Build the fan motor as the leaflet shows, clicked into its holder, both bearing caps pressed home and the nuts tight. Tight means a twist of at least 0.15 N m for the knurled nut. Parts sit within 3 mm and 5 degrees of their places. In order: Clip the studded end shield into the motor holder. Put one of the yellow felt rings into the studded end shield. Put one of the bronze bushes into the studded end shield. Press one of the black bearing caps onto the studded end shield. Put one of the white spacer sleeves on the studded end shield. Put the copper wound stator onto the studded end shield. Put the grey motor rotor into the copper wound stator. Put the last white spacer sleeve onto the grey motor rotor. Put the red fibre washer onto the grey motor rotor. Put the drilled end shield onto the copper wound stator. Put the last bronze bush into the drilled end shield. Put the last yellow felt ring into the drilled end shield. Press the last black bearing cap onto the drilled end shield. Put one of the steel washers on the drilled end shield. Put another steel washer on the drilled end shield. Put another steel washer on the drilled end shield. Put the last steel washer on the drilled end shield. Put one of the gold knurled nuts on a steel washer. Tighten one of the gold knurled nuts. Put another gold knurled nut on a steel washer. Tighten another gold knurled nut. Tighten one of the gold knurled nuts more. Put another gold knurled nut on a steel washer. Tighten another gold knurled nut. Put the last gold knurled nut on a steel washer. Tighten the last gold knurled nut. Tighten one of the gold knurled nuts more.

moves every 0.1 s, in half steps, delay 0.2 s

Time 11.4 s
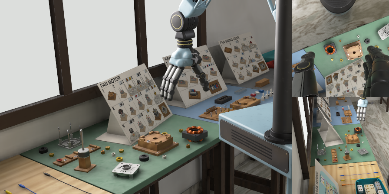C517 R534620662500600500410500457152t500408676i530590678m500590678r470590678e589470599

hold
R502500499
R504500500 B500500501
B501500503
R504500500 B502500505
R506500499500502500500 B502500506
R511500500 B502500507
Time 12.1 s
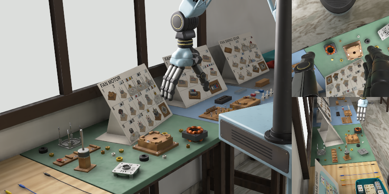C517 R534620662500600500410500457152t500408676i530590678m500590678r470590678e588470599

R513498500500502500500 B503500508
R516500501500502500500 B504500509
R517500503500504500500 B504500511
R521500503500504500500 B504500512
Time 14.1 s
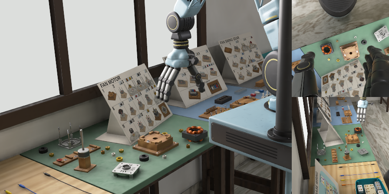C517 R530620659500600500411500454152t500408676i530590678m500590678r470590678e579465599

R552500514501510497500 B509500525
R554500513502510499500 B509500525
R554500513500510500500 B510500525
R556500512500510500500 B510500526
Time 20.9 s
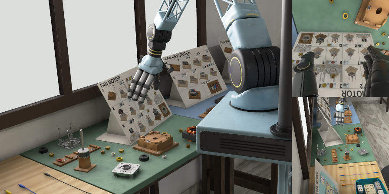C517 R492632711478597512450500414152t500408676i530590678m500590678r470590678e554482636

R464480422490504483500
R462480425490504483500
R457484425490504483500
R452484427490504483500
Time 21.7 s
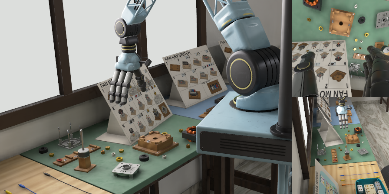C517 R475625679499600501444500417152t500408676i530590678m500590678r470590678e534477618

R428498453500506500500
R427500456500508500500
R426502459498508501500
R425504460499506503500
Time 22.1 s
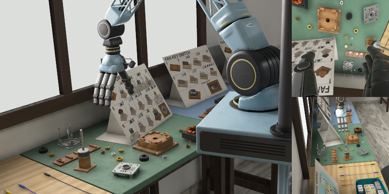C517 R460624668501600500440501420152t500408676i530590678m500590678r470590678e526479613

R421506466501506502500
R419508471500508500500
R417516483500508500500
R417524496501508502500
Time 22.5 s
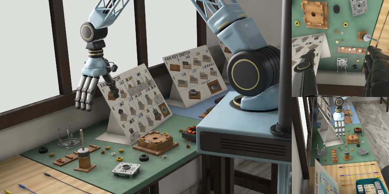C517 R443625660500600500436500423152t500408676i530590678m500590678r470590678e516483611

R421530510501508502500
R427532518500508500500
R443528519500506500500
R458520515501504502500
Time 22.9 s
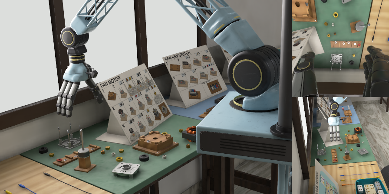C517 R425630660501600500431501428152t500408676i530590678m500590678r470590678e504494614

R479508507
hold
R500500500
hold
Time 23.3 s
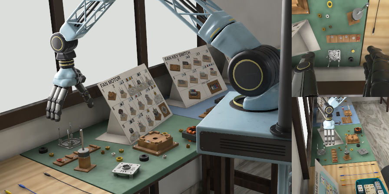C517 R418634663501600500429501430152t500408676i530590678m500590678r470590678e500499615

hold
Ri500502499r500502499
Ri500511495r500511495
Ri500517491r500517491
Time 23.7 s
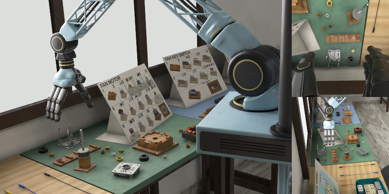C517 R418634663500600500429500430152t500408676i530591678m500590678r470591678e500499615

Ri500523487r500523487
Ri500521487r500521487
Ri500517487r500517487
hold
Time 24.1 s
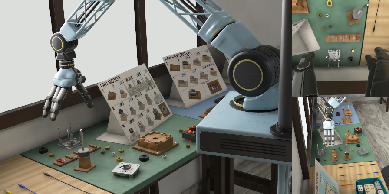C517 R418634663500600500429500430152t500407676i530615665m500590678r470615665e500499615

hold
hold
R497504508500508500500t500504500m500497500
R493508519500516500500t500507500m500493500
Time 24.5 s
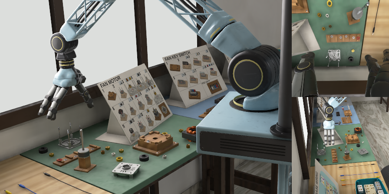C517 R418634663500600500429500430152t500407676i530624657m500590678r470624657e500499615

R487516530500524500500t500509500m500491500
R486520537500530500500t500510499m500490499
R484520538500532500500t500505500m500499500
R483520541501532502500t500506502i500498502m500489503r500498502e476534506
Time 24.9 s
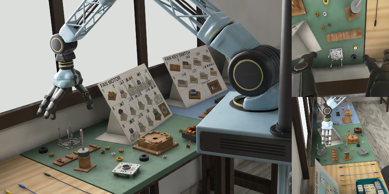C517 R416637668501600500418501443139t500418676i530624657m500579678r470624657e497504617

R483520541501532502500t500497500i500501500m500498500r500501500
R483520541500534500500t500500499i500501500m500498499r500501500
R487520539500534500500t500502499m500501498
R488524536501532502500t500504499
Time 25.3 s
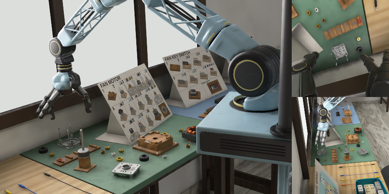C517 R412641677501600500406500465132t500419677i530625656m500575679r470625656e492512619

R485528535501530502500t500511502i500498502m500483502r500498502
R481534541503528501500t500522502i500495505m500466501r500497502
R480550548501532497500t500499499i500501499m500504499r500508493
R482566552499536492500t500493498r500510491
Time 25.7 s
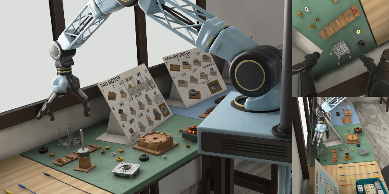C517 R410645680497600500403497477105t500430678i530622659m500558680r470616665e490517622

R483568545498534490500m500520498
R485552524500526496500r500523481
R486546513r500522481
R487548510r500524477
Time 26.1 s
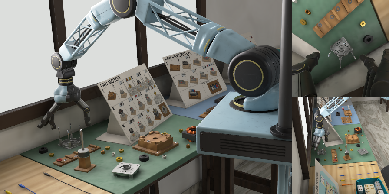C517 R409659686499600501401499487127t500424676i530625657m500574678r470612668e486528625

R490540507r500516484
R491528504r500510489
R496516502
Rr500506493
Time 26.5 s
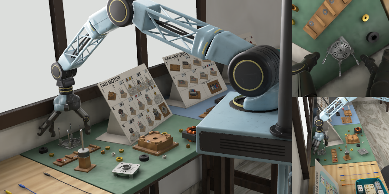C517 R408668687499600501400499492127t500424676i530625657m500574678r470627654e483534626

hold
Rr500505493
R502500504r500505494
Rr500505494
Rt500502500m500498500r500502498
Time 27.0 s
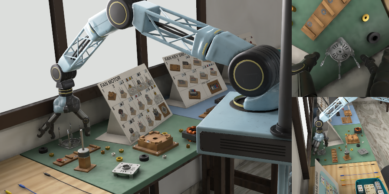C517 R408669687499600500400499492127t500424676i530625657m500574678r470627654e483535627

R499504503t500505500m500495500r500499501
R497512503m500495500r500498502
R497520503t500504500m500495500
R499522503499504498500
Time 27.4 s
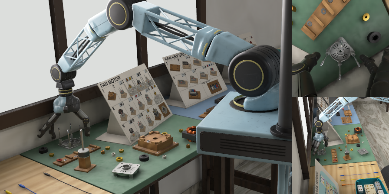C517 R408670687499600500400499492120t500427676i530625657m500570678r470624658e483537627

R499518503t500502500
R499514503501502497500t500504501i500498501m500491501r500501499
Rt500511502i500495505m500481501r500498502
R498504501499502498500t500501500i500501499m500502500r500503497
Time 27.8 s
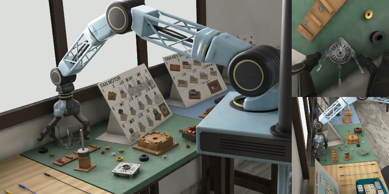C517 R408674688500600500400500493113t500430676i530624658m500566678r470622659e482540627

hold
Rt500496499m500511499r500505495
Rm500504499r500506494
hold
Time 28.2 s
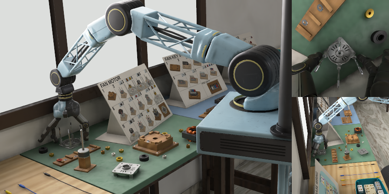C517 R407674688501600500400501494112t500431676i530624657m500567678r470621661e482541628

Rr500507493
R502500499r500507492
R504500498r500508492
Rr500508492
R502498499r500505495
Rr500499501
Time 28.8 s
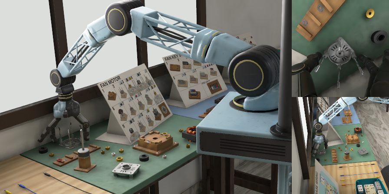C517 R408674688501600500400501494114t500430676i530625657m500568678r470623659e482540627

Rr500503497
Rt500502500m500497500r500503497
Rt500505500m500494500r500503497
Rm500494500
Rm500494500
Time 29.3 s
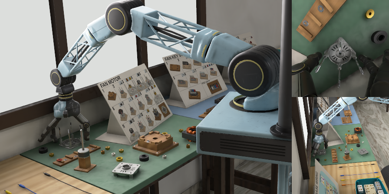C517 R408674687501600500400501494110t500432676i530625657m500565678r470622660e482540627

Rt500502500m500494500
Rt500502500m500494500
Rt500503500m500499500
Rt500499500m500499500
R500500500t500510501i500497503m500482500r500502498
Rt500522500i500493506m500465496r500498501
Rt500532498i500493506m500454491r500495504
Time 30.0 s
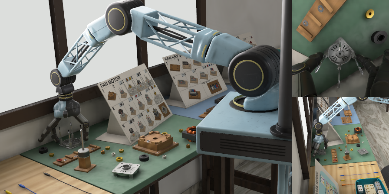C517 R408674687501600500400501494101t500435676i530625657m500559678r470621660e482540627

Ri500492506r500494505
Rt500533497i500492506m500453490r500495503
Ri500492506r500496502
Ri500492505r500496502
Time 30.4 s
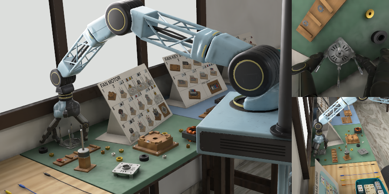C517 R408674687501600500400501494096t500437676i530616664m500556678r470613667e482540627

Ri500492505r500492505
R500496500i500492505r500492505
R500492500i500492505r500492504
R500484500
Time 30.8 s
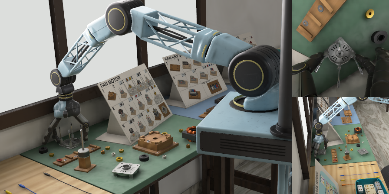C517 R408674688501600500400501494095t500437676i530606671m500556678r470605672e482540627

R500480500i500497501r500497501
R500478500r500496502
R500478500i500499500r500496502
R500480500i500497501
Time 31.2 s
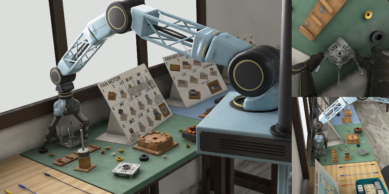C517 R408671687501600500400501494095t500437676i530599675m500556678r470598675e482538627

R500486500i500496502
hold
hold
hold
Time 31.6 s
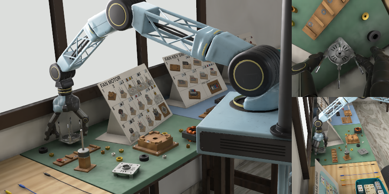C517 R408668687501600500400501494095t500437676i530596676m500556678r470595676e483536627

hold
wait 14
R506484495
R514468487
R526456475
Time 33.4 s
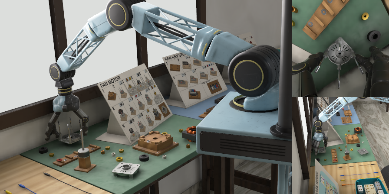C517 R408667687501600500400501494095t500437676i530595676m500556678r470595676e483535626

R537454466
R547462459
R556472455
R559484451500498500500
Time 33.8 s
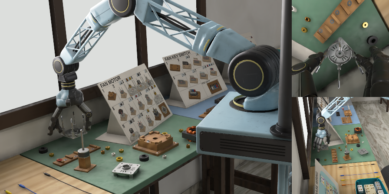C517 R416659680500600500400500494095t500437676i530595676m500556678r470595676e488520622

R561488450e523442472
R562492452
R563492456
R566494461
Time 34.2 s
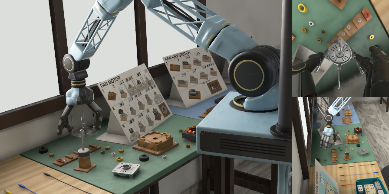C517 R430656669500600500400500493095t500437676i530595676m500556678r470595676e493507616

R568494467
R572496474499498498500
R574498479
R577500485
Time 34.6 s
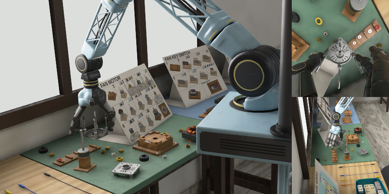C517 R443655663500600501400500493095t500437676i530595676m500556678r470595676e500498614

R577498491
R576498494
R577498496
R577498500
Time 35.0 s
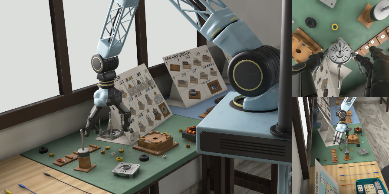C517 R460655660500600500400500492095t500437676i530595676m500556678r470595676e508491614

R577498505
R577500509
R576502514
R574502519
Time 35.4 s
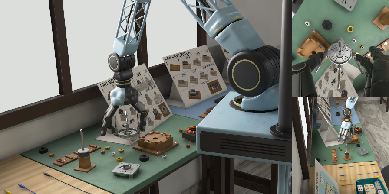C517 R479655661500600500400500492095t500437676i530595676m500556678r470595676e516487617

R572502524
R571504529
R568508528
R547514522
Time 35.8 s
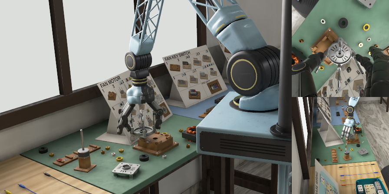C517 R492656666500600500400500492095t500437676i530595676m500556678r470595676e525485622

R527518512
R510514502
hold
hold
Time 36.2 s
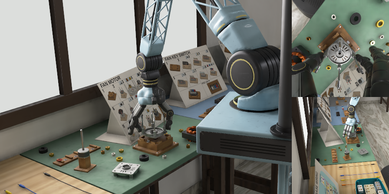C517 R499660669500600500400500492095t500437676i530595676m500556678r470595676e528486627

R500498500
hold
hold
R501502502
R503504501498502501500
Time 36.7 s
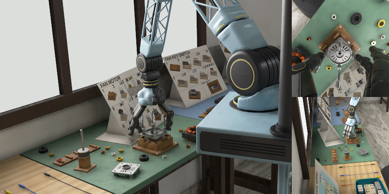C517 R499660669501600500400501492095t500437676i530595676m500556678r470595676e527486627

R504508500
R504510500499502503500
R504508498499502503500
R504504498
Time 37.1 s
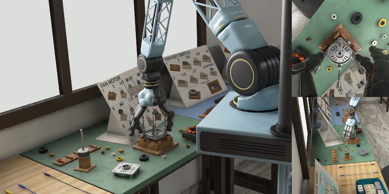C517 R500661669500600499400500494095t500437676i530595676m500556678r470595676e528488629

R502502499500502500500
hold
hold
hold
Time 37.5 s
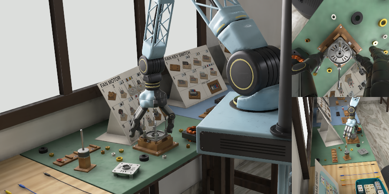C517 R500662669499600499400499495095t500437676i530595676m500556678r470595676e528488630

hold
R499500498
R499502498
R499504498
R500506500500498500500
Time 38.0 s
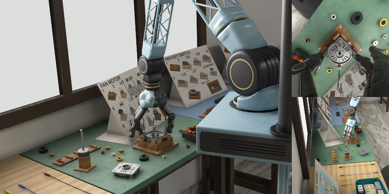C517 R500663669499600499400499495095t500437676i530595676m500556678r470595676e528488630

R500508500
R500506500
R500506500
R500506500
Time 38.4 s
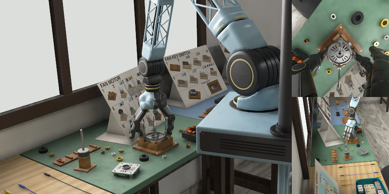C517 R500664669499600499400499494095t500437676i530595676m500556678r470595676e528489631

hold
hold
R500504500500500500500
hold
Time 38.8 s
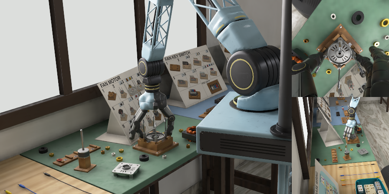C517 R500664669500600499400500494095t500437676i530595676m500556678r470595676e527490631

hold
R500506500
R500510500
R500512500
hold
R500514500
hold
